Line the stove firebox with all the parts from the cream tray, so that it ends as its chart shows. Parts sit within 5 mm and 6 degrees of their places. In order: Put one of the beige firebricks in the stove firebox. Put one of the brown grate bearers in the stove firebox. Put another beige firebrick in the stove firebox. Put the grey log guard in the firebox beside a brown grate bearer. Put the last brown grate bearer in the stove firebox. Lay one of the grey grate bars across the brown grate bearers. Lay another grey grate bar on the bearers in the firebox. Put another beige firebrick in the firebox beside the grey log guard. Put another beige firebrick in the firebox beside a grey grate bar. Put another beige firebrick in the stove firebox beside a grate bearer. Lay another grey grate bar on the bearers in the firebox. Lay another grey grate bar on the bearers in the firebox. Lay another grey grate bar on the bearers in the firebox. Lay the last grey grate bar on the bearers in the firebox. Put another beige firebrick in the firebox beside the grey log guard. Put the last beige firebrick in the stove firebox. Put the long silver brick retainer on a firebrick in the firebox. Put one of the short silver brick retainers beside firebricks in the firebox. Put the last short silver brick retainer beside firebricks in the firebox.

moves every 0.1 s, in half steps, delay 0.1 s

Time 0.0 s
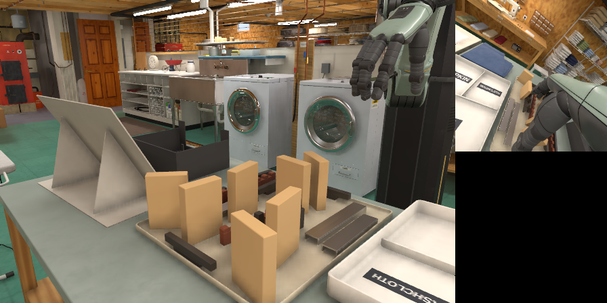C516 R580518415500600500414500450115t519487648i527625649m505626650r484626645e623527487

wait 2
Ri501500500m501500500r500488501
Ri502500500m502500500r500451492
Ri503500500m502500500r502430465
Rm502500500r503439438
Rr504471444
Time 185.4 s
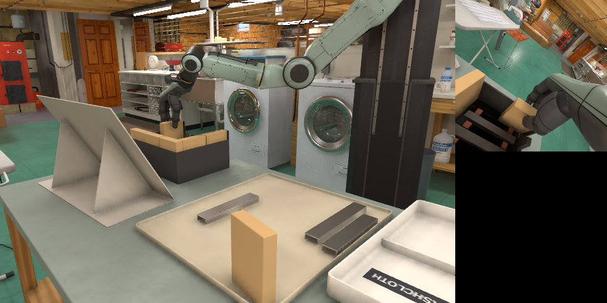C516 R445561557499600503433497574019t520538649i532575650m508576649r487552567e555516527

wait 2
R504498500t502517495i498490497m500492497
Rt500499500i501500500m500499500
R504496500500500498500i500501500m500501500
hold
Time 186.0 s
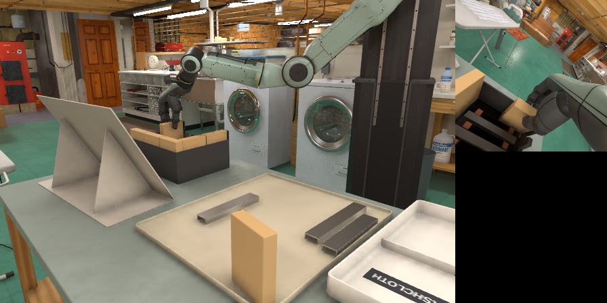C516 R445562557499600501433498575020t520537649i531576650m509576650r487552567e555515527

R502494500t500500499i499501500m500501500
R502488500
R502478500t500495500i500505500m500505500r500500501
R502470496t500492500i500507499m500508499r500498505
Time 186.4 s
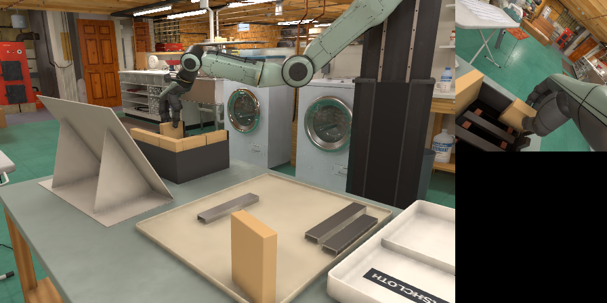C516 R445560557500600501433499575024t520535648i531578651m509578650r487552567e554515527

R504468482500496500500t500494500r500499506
R511470462500492500500i500502500m500503500r500499506
R521476430500486500500m500499500r500499506
R528482404500482500500t500501500r500498505
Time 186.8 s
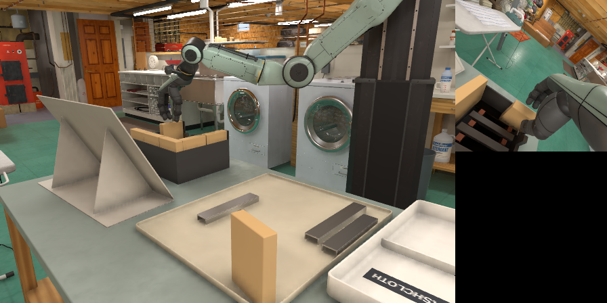C516 R446554553499600501431499572037t520528648i531584650m509586649r487551573e555516526

R534488387500478498500r500498505
R536492379500476498500m500499501
R536494379500476498500
R536496379498474498500
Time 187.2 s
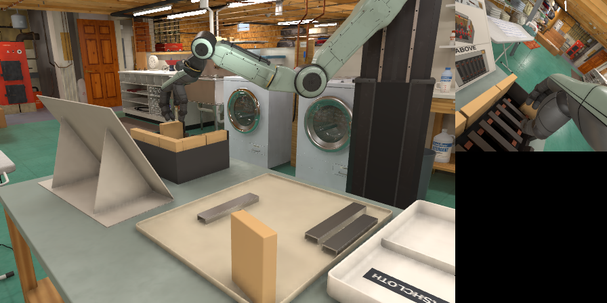C516 R454550529499600502420498560035t520529648i531583650m509584649r487548579e562523517

R536498377498474498500
R536498377498476498500
R538498375498476500500
R538498377498476500500
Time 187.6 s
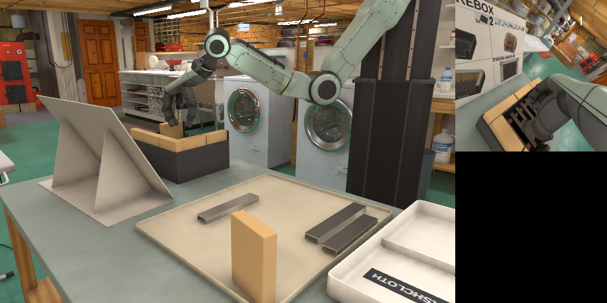C516 R462549502499600501410498544035t520529648i531583650m509583650r487548580e569527507

R538498377498474498500
R538498377500474498500
R538500379500476498500
R536498379498476498500
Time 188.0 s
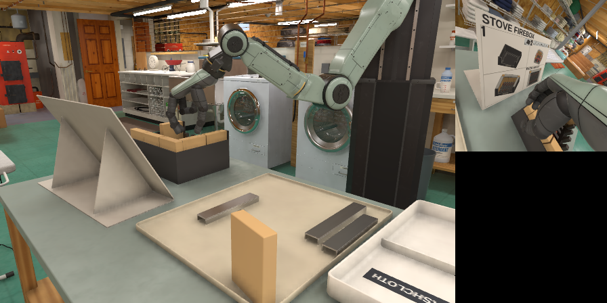C516 R471549474499600502404498526035t520529648i531583650m509583650r487548580e575529498

R536496377498476500500
R536498379498476500500
R534498381498474498500
R534498381498474500500
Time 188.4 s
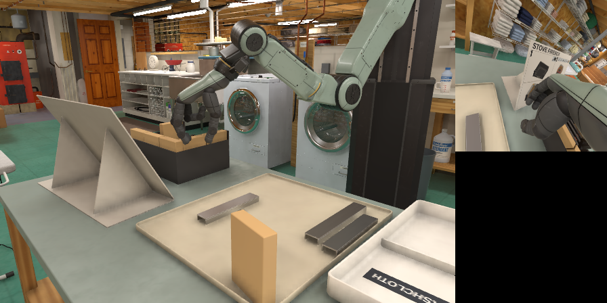C516 R479549447499600501400499508035t520529648i531583650m509583650r487548580e578528489

R536498381498476500500
R536498379498476500500
R536496379498476500500
R538498379498476500500
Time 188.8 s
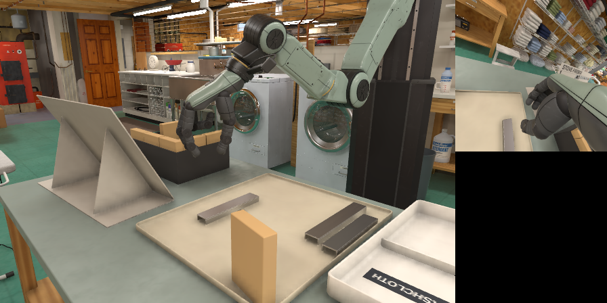C516 R487548420499600501401499489035t520529648i531583650m509583650r487548580e579524478

R538498381498476500500
R538500379498476500500
R536500379498476500500
R536502379498476500500
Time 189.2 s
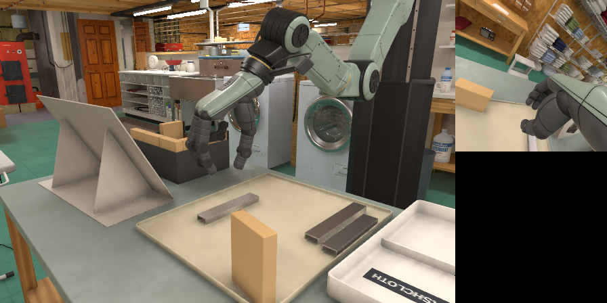C516 R496548393499600501404500471035t520529648i531583650m509583650r487548580e580517466

R534506387498476500500
R528510400498480500500
R519518428498486500500
R511522456498492500500
